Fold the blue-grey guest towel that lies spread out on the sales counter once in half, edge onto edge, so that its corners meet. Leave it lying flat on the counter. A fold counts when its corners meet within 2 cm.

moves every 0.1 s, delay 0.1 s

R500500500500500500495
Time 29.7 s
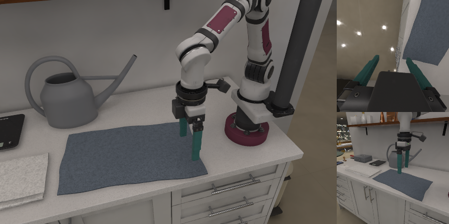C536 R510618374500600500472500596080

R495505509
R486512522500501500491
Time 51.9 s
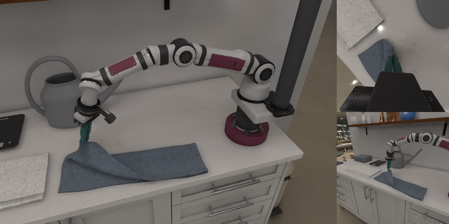C536 R422655419469595508543506590004

R481500459500486512500
R481509460499486512500
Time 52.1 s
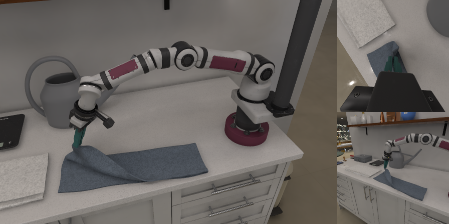C536 R418653411461592506534508594004

R482518462498486512500
R484528465497486512500
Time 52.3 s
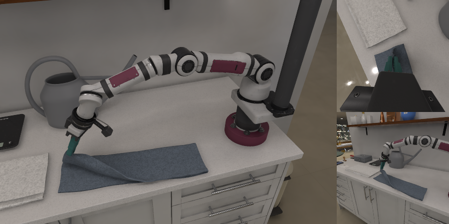C536 R415656403453588502523511597004

R486537471497487512500
R490539477497489510500
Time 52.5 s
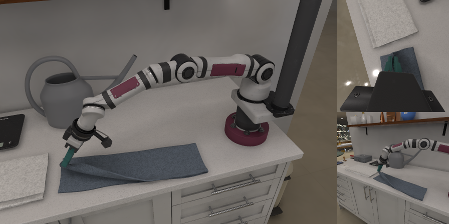C536 R412662396447584495513514598004

R493535485498493507500
R496525492498496504500
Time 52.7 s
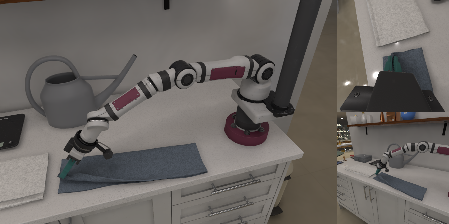C536 R410670392442581490505515599004

R498513497
hold
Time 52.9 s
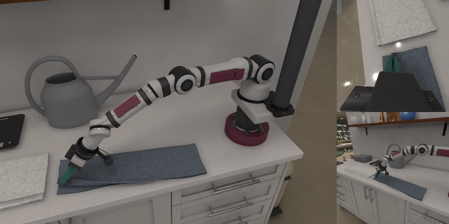C536 R409674390440579488503517599004

hold
R500501501
R500501501501500500524
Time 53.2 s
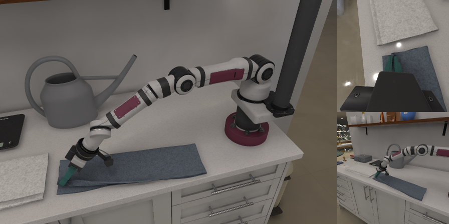C536 R409674390440579488503517599004

hold
hold
